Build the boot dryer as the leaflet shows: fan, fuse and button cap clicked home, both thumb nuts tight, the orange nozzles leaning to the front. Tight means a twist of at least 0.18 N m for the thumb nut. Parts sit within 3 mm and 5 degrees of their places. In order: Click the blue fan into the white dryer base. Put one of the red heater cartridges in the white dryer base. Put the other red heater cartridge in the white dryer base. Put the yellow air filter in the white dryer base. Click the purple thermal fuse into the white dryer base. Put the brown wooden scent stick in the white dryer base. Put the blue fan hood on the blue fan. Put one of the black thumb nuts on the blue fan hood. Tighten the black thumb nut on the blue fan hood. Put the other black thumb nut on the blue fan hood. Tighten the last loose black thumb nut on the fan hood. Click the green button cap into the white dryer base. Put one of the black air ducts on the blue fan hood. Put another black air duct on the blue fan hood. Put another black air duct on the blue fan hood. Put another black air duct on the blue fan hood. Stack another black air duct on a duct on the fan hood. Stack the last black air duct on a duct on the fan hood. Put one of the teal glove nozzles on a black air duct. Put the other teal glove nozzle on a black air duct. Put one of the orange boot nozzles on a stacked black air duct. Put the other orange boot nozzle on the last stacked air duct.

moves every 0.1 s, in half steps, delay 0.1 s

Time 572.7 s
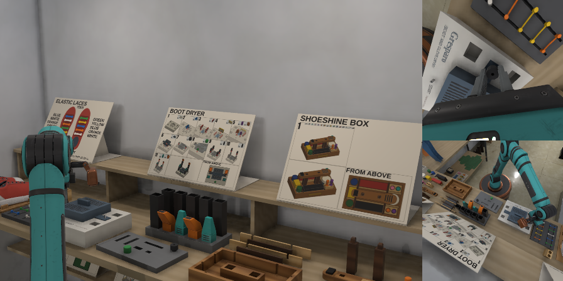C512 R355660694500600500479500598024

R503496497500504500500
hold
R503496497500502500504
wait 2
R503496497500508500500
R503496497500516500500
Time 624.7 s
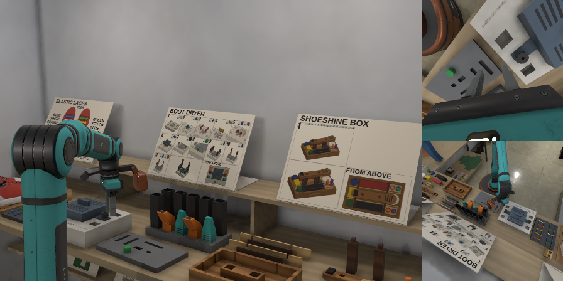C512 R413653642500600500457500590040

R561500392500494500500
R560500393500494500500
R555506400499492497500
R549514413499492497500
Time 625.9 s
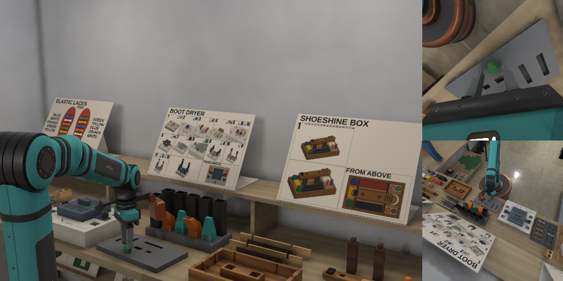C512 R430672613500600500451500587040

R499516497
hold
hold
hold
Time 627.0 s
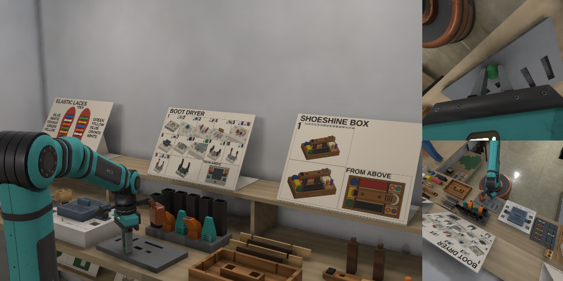C512 R430673613500600500451500587024

R501482498
R498470499
R498462499
R498448499
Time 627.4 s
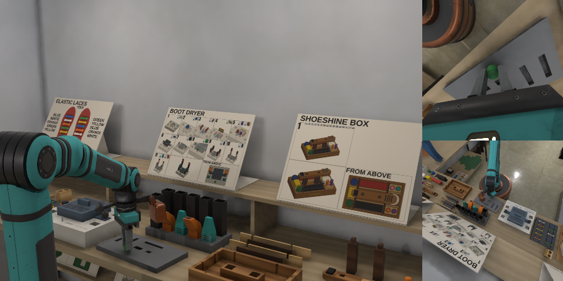C512 R430669614500600500451500587024

R496436500
R479424512500496500500
R458424525500492500500
R431444545500486500500
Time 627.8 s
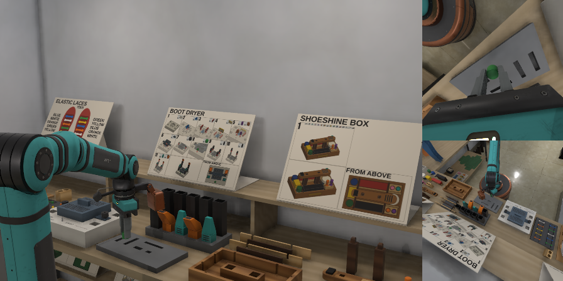C512 R427657615501600500449500586024

R410468557499482502500
R396490567499480502500
R392496567501478503500
R391500569502478501500
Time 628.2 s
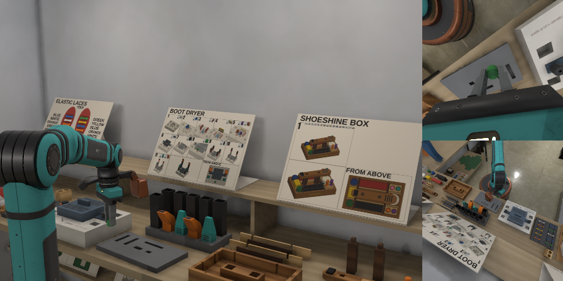C512 R410653626501600499440501580024

R392500567502480501500
R391500569501480503500
R394500568501480503500
R394500568501478503500
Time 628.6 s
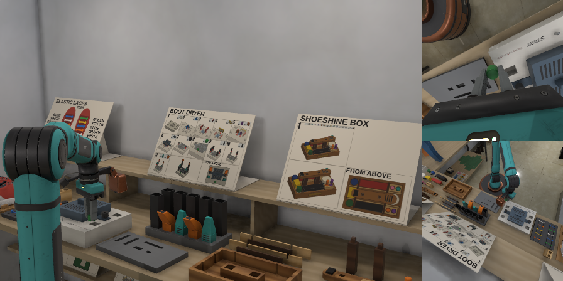C512 R391653639501600500430501571024

R394500568501478503500
R395500566499480502500
R399502561499482502500
R415510551502484501500
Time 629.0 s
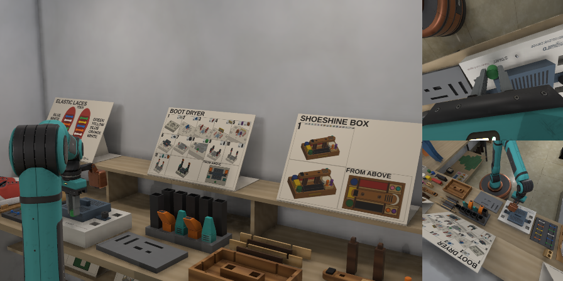C512 R371654652501600499421501561024

R435518540502486501500
R462522524
R482520511
R495514502
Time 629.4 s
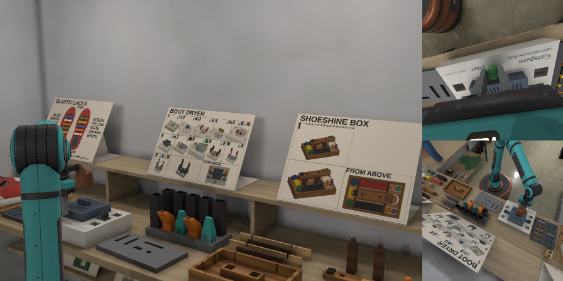C512 R364657656501600500418501557024

hold
hold
hold
R503502497
R506506496
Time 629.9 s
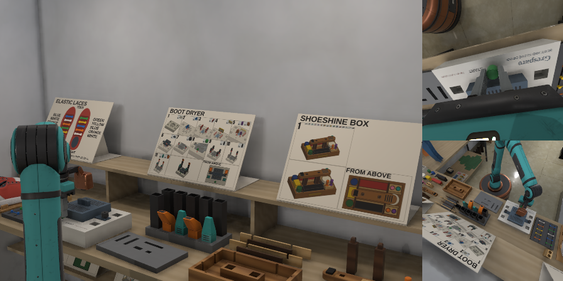C512 R363659656500600500418500557024

R504510495
R503512497
hold
hold
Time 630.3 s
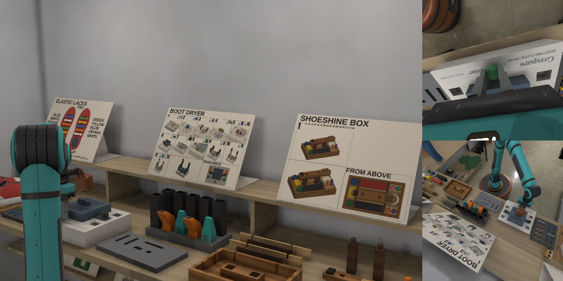C512 R364661656500600500418500557024

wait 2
R501500498
R501502498
R501506498
R501508498
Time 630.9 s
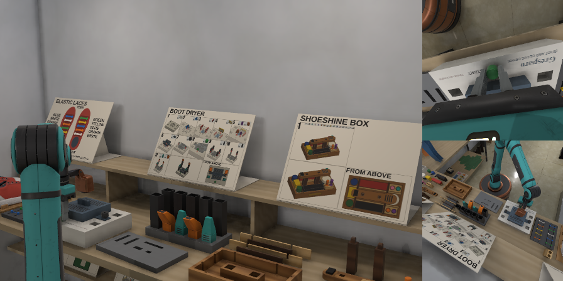C512 R364662656500600500418500557024

R501508498
R501510498
R501514498
R501514498
